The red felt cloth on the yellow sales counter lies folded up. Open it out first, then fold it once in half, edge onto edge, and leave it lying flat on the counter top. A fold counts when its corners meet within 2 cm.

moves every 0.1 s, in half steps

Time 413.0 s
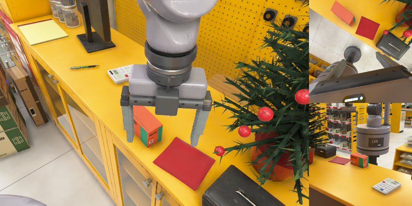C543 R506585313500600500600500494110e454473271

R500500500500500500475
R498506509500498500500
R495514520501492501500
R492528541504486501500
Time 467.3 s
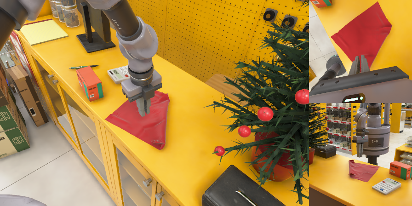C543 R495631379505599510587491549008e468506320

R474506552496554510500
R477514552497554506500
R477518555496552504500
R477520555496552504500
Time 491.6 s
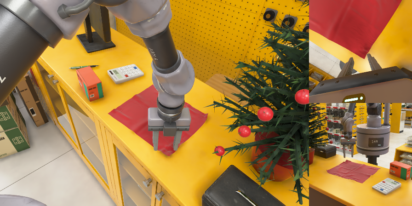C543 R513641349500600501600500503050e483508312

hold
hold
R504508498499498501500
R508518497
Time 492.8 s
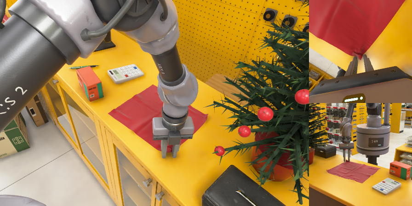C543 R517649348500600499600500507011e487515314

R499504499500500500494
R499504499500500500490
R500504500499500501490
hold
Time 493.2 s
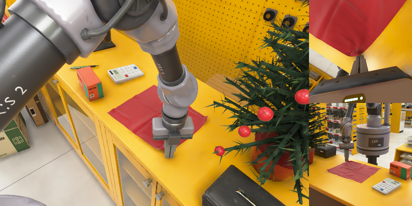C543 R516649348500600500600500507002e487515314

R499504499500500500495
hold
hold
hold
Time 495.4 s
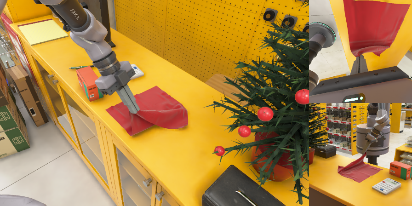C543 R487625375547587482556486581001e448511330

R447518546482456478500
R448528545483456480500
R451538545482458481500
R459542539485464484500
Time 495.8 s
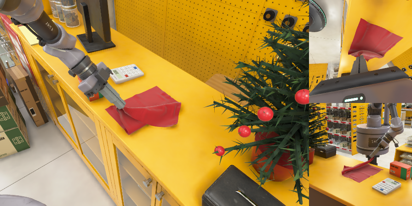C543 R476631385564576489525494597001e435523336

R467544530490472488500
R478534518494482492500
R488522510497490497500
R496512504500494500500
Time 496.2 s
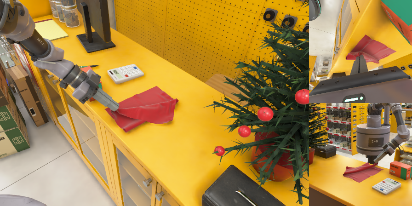C543 R471638390570571494510499599001e429533339

hold
R500500500
hold
hold
R499504507500496503500
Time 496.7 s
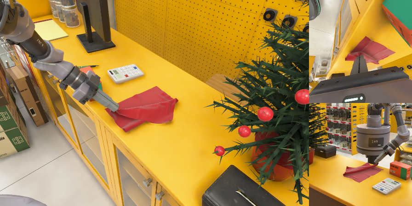C543 R470639390570571495509498600001e428533339

R494508516502492507500
R487514523505488510500
R486518528506486511500
R488516522505490510500
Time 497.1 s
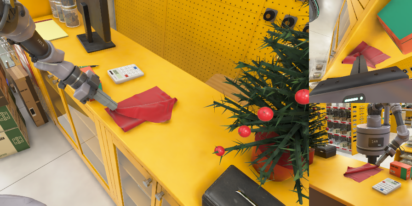C543 R468642395566575502501496600001e429532339

R492512515503494506534
R496506507
hold
hold
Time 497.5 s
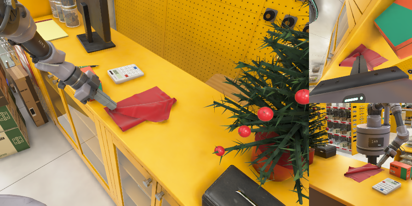C543 R467643397564577505499495600003e429533339

hold
hold
hold
R500488500
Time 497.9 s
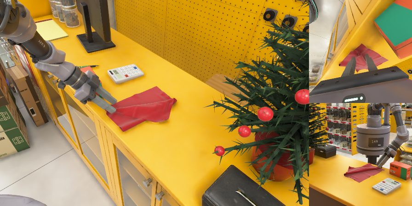C543 R467643397564577505499494600035e429533339

R504474498
R515458495
R534446493499502501493
R563454487496504502500
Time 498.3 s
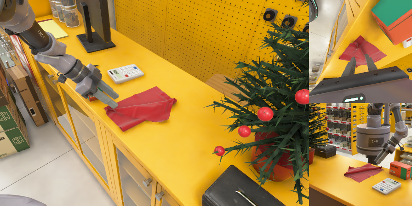C543 R470636396564577505499494600035e432525337

R591470480496508502500
R604482478497508500500
R605492477497508500500
R604508478496508502500
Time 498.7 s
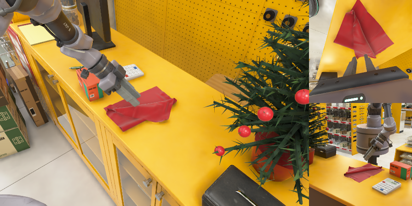C543 R493630391563578499504497600028e445521335

R600522480496508502500
R588526480497506500500
R574522484499506499500
R550516489500504500500
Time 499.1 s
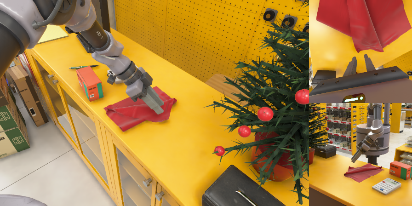C543 R512635386561579494510500600028e457525335

R531510493500502500500
R514504497
hold
hold
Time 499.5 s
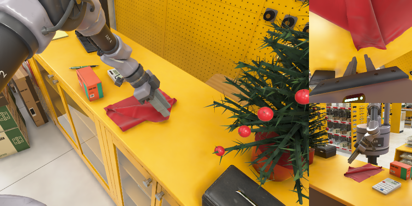C543 R517636385561579493511500599028e460527335

hold
hold
R500508500
R500514497
R498524496500498500500
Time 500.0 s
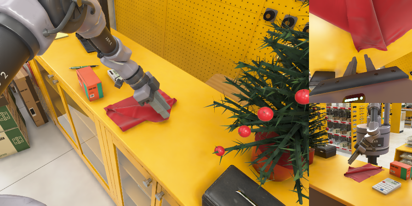C543 R516638385561579493511500599028e460528335

R498534496
R498536496500498500500
R498536496
R500526497
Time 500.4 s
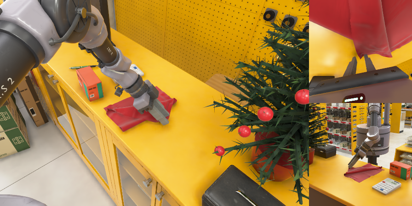C543 R516646384561579494510500600028e460533337

R500518497500498500472
R500508500
hold
hold
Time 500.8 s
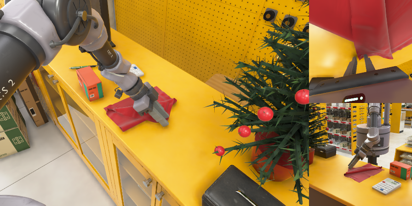C543 R516647384562579495509500600016e460534337

hold
hold
hold
hold
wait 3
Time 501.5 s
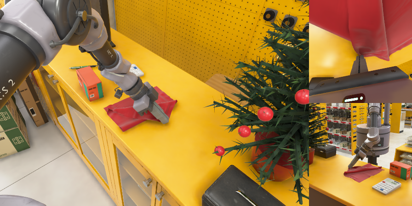C543 R516647384562579495509500600002e460534337

R501494501
R502480504
R499456513499496499500
R498440523499492499500
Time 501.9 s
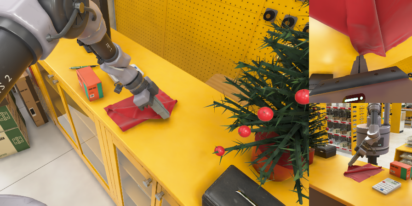C543 R516641386562578496506500600002e459530336

R496436540497486497500
R494438557497478494500
R489446571498472493500
R485458581498470493500
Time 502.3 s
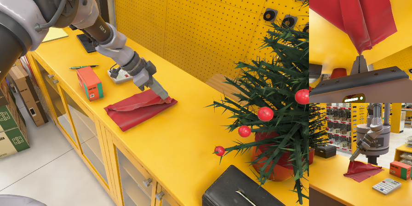C543 R515629397564577503492503600002e456526335

R486476587497466492500
R484494591497464492500
R482512591498464493500
R481526586500466492500
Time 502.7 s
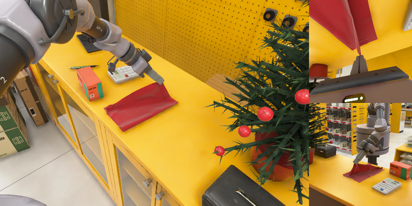C543 R511627419566573519465508593002e454534339

R485536573500470492500
R487542559500474494500
R491538540500482497500
R495526523501488499500
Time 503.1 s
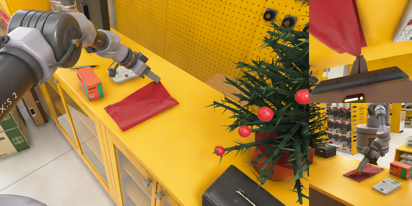C543 R509635430565571528451511586002e452548342

R499514510
hold
hold
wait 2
R497506503
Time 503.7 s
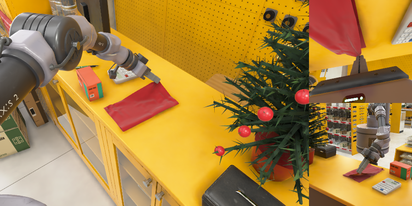C543 R509636431564571530449510586002e453550342

R496514504499498499500
R493524507500496497500
R491526510501496499500
R490522508500496500500
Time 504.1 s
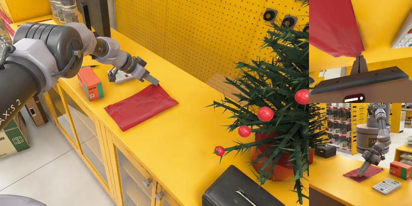C543 R507641432565570530448511585002e452555342

R495516506500496500528
hold
R499502501
hold
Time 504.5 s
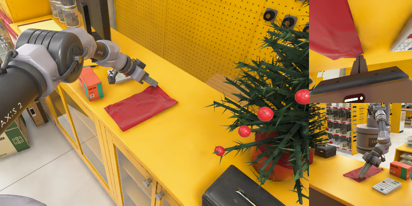C543 R506643433564570531447511584007e451557342

hold
hold
R500498500
R499486499
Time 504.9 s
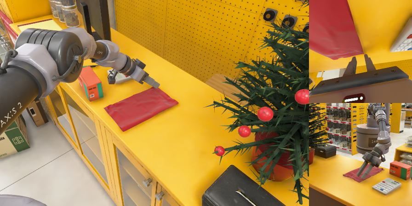C543 R506643433564570532447511584030e451557342

R496472496501502501500
R491464483505512510500
R488462475511522518500
R487474472515530525500
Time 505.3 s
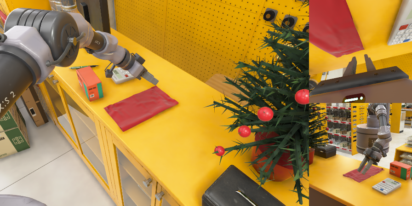C543 R504635430562573530453503588030e451546341

R487486469517538532500
R487490469519540533500
R486490468519540533500
R487490467517540535500
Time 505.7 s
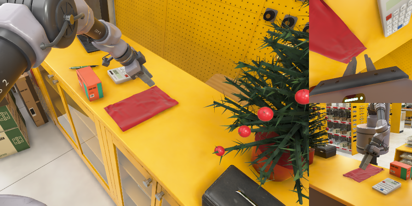C543 R501633424552582525482481597030e453536339

R486490468519540536500
R486490468520540534500
R484490470519540533500
R485490472514542532500
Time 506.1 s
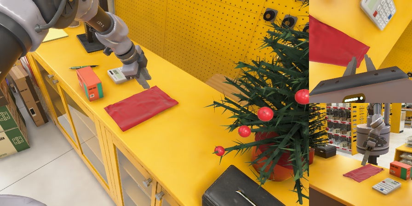C543 R498630417538589526517466592030e457525335

R485494472510544531490
R482500475505546527500
R481504477500548524500
R479508478495550523500
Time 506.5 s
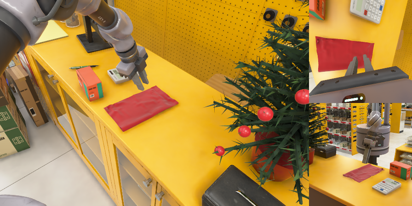C543 R494630411527594519555468577020e458522333

R478508480494550522500
R478506480494550522500
R478504480494550522500
R479504481494550522500
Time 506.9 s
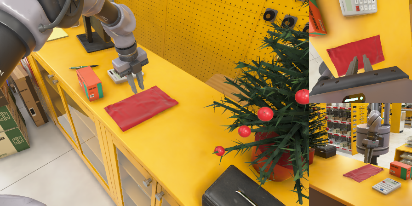C543 R489631407517598507584482551020e459526335

R479506481495548523500
R479506484495544520500
R482504487496536516500
R487502491498526511500
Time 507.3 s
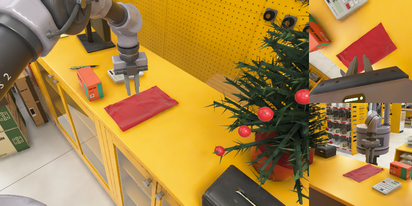C543 R485632404505600501597495523020e461528335

R493500493498518509500
hold
hold
hold
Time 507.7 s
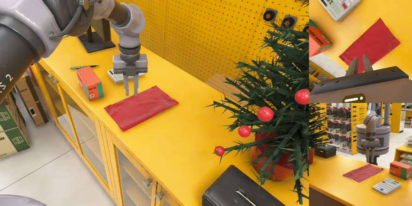C543 R483632403500600500599500512020e462528335

R487508499500496500489
R473516500500494500500
R452526499500488500500
R436538502501484501500
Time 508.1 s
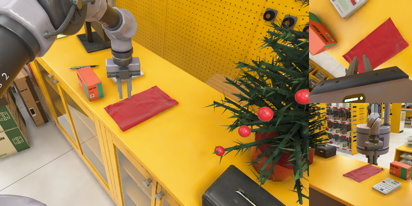C543 R475637403500600500598500519014e459529336

R441552500501486501500
R455560499500488500500
R477552501
R493536502
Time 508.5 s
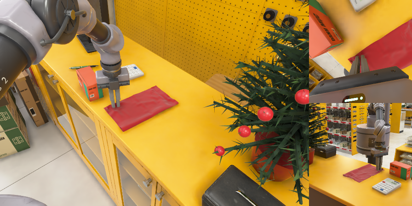C543 R467648403500600499597500525007e454534339

R500518500501500501500
R499504499501500501515
R494504497
R488504495500500500529
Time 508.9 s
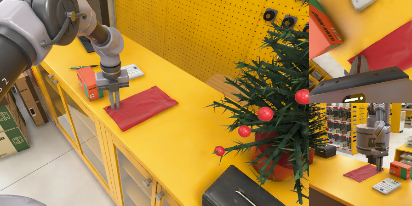C543 R467649403499600500597501526007e454535339

R484504494
R483504495499500501540
R486504495
R487504496
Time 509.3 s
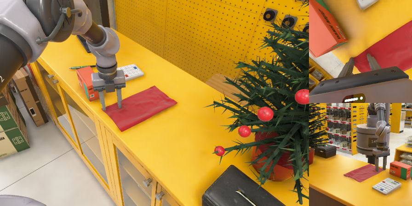C543 R464649402499600500597501526048e453534339

hold
hold
hold
R500490500
R499470499
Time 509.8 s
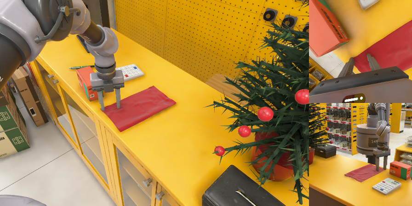C543 R463648402499600500597501526048e452533339

R497442503500498500500
R491418510504494501537
R476404524509486502500
R459404539513480504500
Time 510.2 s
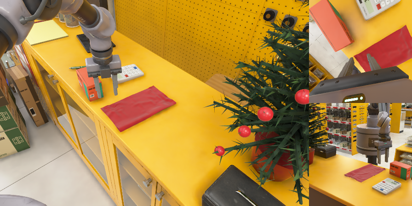C543 R460632405498600504595500531048e450522335

R440430559514476505500
R426460576515474508500
R424490580512478508500
R435508571510484507500
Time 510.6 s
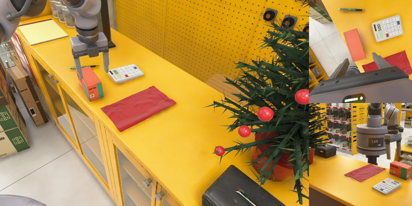C543 R447621418493599513589500546085e444525337

R451512550509488505500
R470510530507494504500
R485506516
hold
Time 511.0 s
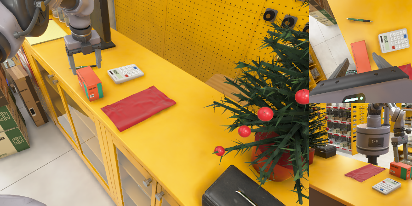C543 R438623427490598517585500552085e442533340

hold
hold
R503510500
R503524500501498501496
